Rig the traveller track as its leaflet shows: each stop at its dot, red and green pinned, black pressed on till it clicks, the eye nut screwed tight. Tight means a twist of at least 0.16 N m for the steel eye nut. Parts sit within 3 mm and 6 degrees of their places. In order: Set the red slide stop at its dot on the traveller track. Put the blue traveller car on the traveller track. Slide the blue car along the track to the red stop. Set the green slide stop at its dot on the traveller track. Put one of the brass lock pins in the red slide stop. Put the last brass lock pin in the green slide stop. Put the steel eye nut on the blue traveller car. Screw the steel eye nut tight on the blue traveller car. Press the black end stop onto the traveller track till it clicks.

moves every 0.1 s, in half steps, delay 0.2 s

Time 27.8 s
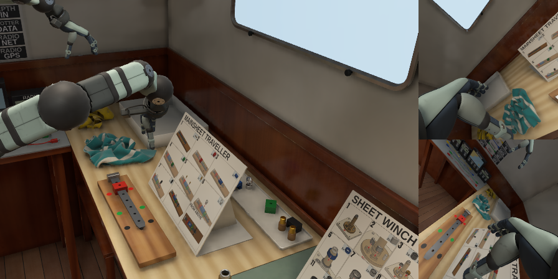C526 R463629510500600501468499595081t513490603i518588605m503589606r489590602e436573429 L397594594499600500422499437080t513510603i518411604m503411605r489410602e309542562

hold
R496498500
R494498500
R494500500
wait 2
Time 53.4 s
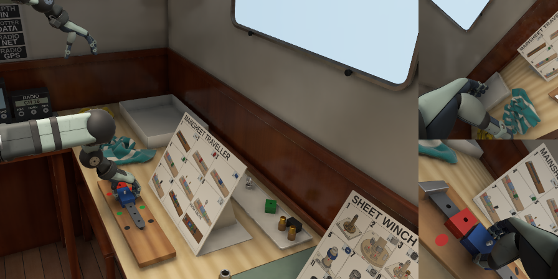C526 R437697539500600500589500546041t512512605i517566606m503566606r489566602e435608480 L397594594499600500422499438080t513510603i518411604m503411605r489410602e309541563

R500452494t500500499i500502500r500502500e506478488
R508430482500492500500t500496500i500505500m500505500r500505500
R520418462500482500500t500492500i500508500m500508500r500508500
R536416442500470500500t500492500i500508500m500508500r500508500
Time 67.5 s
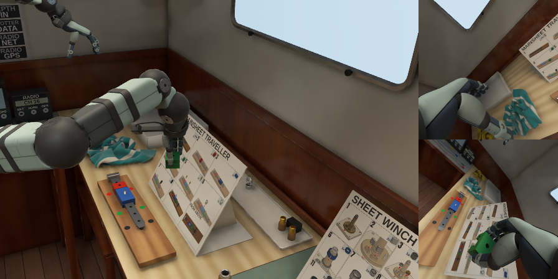C526 R478630484500600500496500600039t513513604i518564605m503564605r489565602e437585414 L397594594499600500423500437080t513510603i518411604m503411605r489410602e310541562

hold
hold
R498498498
hold
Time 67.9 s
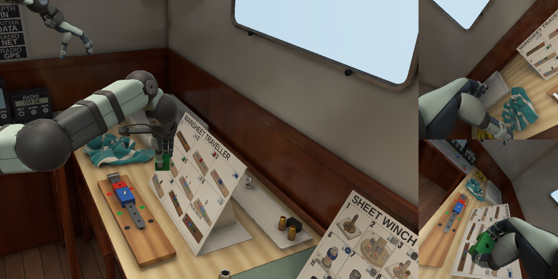C526 R474630482500600500497500600039t513513604i518564605m503564605r489565602e432585412 L394594592499600500422500437080t513510603i518411604m503411605r489410602e307541561

hold
hold
hold
hold
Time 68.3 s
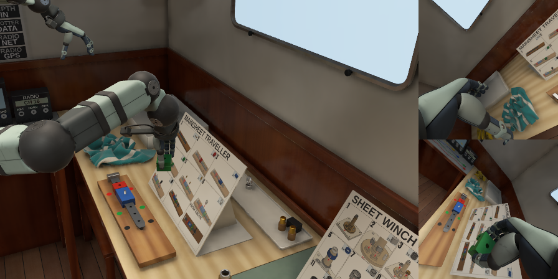C526 R475630482500600500497500600039t513513604i518564605m503564605r489565602e432585412 L394594592499600500422500437080t513510603i518411604m503411605r489410602e306541561

hold
hold
R488518506500514500500
R480544514500530500500
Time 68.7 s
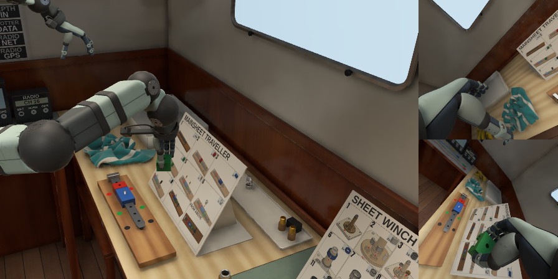C526 R475630482500600500497500600039t513513604i518564605m503564605r489565602e432585412 L395594592499600500422499437080t513510603i518411604m503411605r489410602e306541561

R474576520500550500500
R470596526500564498500
R464608532500572498500
R462610534502572500500
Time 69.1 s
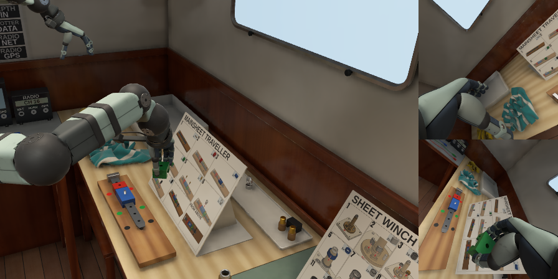C526 R472639484500600500517500599039t513513604i518564605m503564605r489565602e431591407 L394594592499600500422500437080t513510603i518411604m503411605r489410602e306541561

R462610532502572500500
R464608528500568498500
R468602522500558498500e536516572
R474598518502546500500e536528576
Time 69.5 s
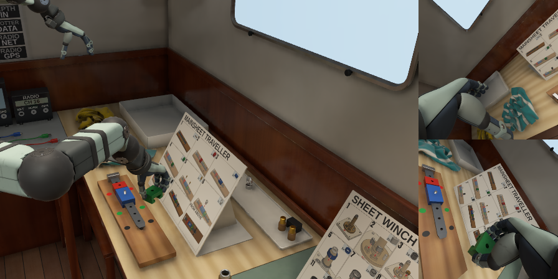C526 R466660490500600500559500581038t513513604i518564605m503564605r490565602e433596408 L394594592499600500422499437080t513510603i518411604m503411605r489410602e306541561

R482590514502532500500e528532566
R488580508500520498500e518530554
R492564502500512498500e510528536
R496548500e508528518
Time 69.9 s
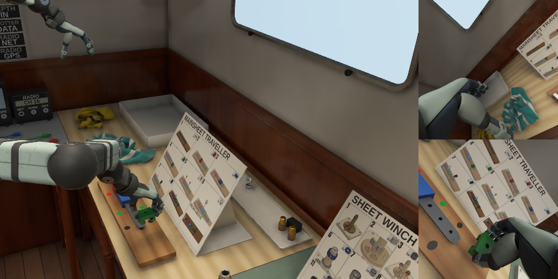C526 R460681495500600500585500552039t513513604i518564605m503564605r490565602e440601423 L394594593499600500422499437080t513510603i518411604m503411605r489410602e306541561

R498526500e502514510
R498508500e502506504
hold
hold
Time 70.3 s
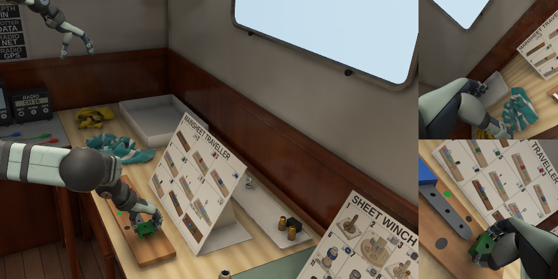C526 R459695496500600500589500545039t513513604i518564605m503564605r490565602e441606428 L394594592499600500422499437080t513510603i518411604m503411605r489410602e306541561

hold
hold
R498500500
R500504500
R500506502
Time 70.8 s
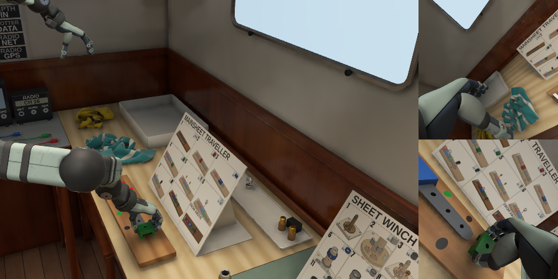C526 R459695496501600500589499546039t513513604i518564605m503564605r490565602e441606427 L394594592499600500422499437080t513510603i518411604m503411605r489410602e306541561

R498508502
R498508500
R498508498
R498508500
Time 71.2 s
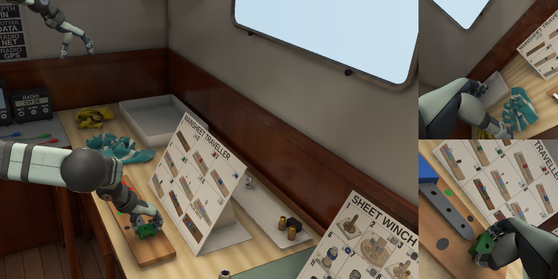C526 R459697496500600500589500546039t513513604i518564605m503564605r490565602e441607428 L394594592499600500422499437080t513510603i518411604m503411605r489410602e306541561

R498498500
hold
hold
hold
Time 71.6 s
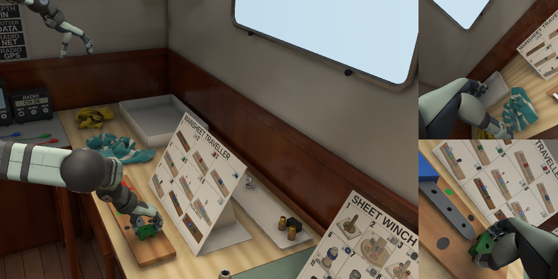C526 R459697496501600500589499546038t513513604i518564605m503564605r490565602e442607429 L394594592499600500422500437080t513510603i518411604m503411605r489410602e306541561

hold
Ri499483496m501492498
hold
R496500504
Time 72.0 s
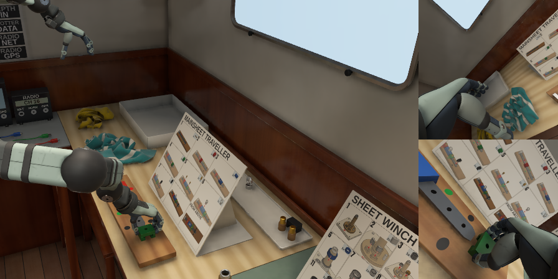C526 R459697496500600500589500546038t512513604i518564605m503564605r490565602e442607428 L394594592499600500422499437080t513510603i518411604m503411605r489410602e306541561

R492500510
R486500520
R482498528
R476498542
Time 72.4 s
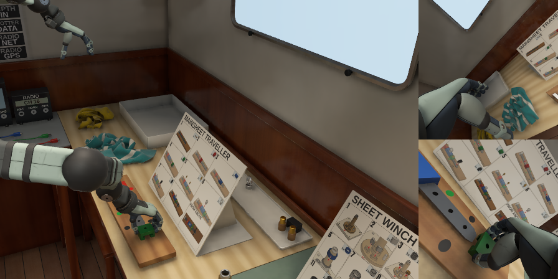C526 R459697497500600500589499546038t512513604i518563605m504564605r490565602e442607430 L394594592499600500422500437080t513510603i518411604m503411605r489410602e306541561

R468498558
R460498574
R455498588e495512604
R457498586e491514598
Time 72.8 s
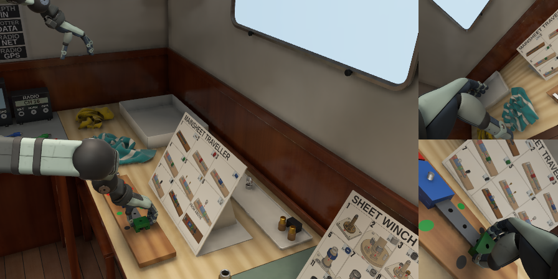C526 R453697508500600500589500546038t512513604i518563605m504564605r490565602e443607440 L394594592499600500422500437080t513510603i518411604m503411605r489410602e306541561

R462498576e487512586
R472498552e488506562
R482498532e490506538
R492498514
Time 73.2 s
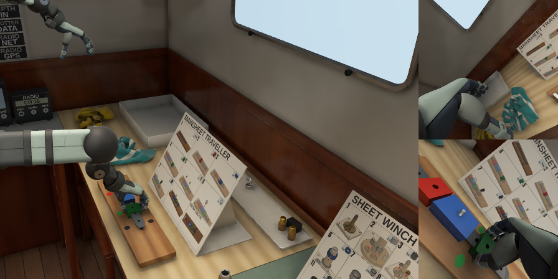C526 R446697523500600500589500546038t512513604i518563605m504564605r490564602e441609460 L394594593499600500422500437080t513510603i518411604m503411605r489410602e306541561

hold
hold
Rt502528493i499484496m500493498r500497500
Rt502524494i499486497m500494498
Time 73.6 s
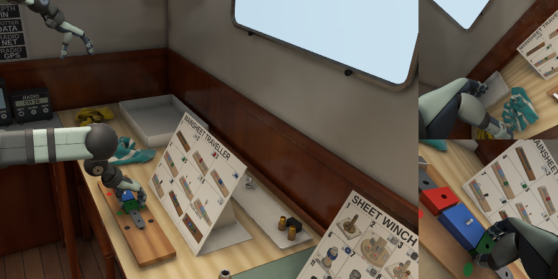C526 R443697527500600500589500546038t512513604i518563605m504564605r490564602e440610465 L394594592499600500422500437080t513510603i518411604m503411605r489410602e306541561

Rt501510498i500494499m500497499r500499500
R500498498t500499500i501500500m501500500r500500499
R500496498i501501500m500501500r500501500
R498494498i500501500
R498478498t500501500i500501500m500502500r500502500
R498456496t500499500i500503500m500503500r500503500
